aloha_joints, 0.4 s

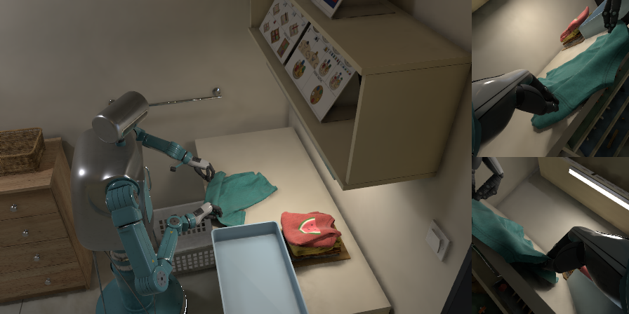R joints 20 40 -66 127 -53 -52 81, 432 -66 45, 67 25 -70, 65 24 72, 0, tips 13 38 126, 18 49 125, 5 49 126. L joints 9 54 -30 137 10 -50 43, 432 186 43, 32 -15 -94, -87 34 -35, 0, tips 13 -40 125, 21 -49 125, 4 -51 125. Torso joints 261. Base. Camera 270 -1426 1378, 15 79 -60, 98 -21 -3
[0.154, 0.938, -0.529, 2.386, 0.175, -0.877, 0.744, 0.00, 0.013, -0.040, 0.125, 0.021, -0.049, 0.125, 0.004, -0.051, 0.125, 0.353, 0.697, -1.151, 2.213, -0.929, -0.903, 1.408, 0.00, 0.013, 0.038, 0.126, 0.018, 0.049, 0.125, 0.005, 0.049, 0.126, 0.261, 0.000, 0.000, 0.000]

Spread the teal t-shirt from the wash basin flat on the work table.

[0.199, 1.061, -0.433, 2.378, 0.417, -0.794, 0.801, 0.07, 0.015, -0.035, 0.125, 0.021, -0.059, 0.126, 0.004, -0.058, 0.125, 0.487, 0.677, -1.110, 2.287, -0.687, -0.964, 1.247, 0.00, 0.017, 0.061, 0.117, 0.020, 0.037, 0.120, 0.005, 0.043, 0.122, 0.261, 0.000, 0.000, 0.000]
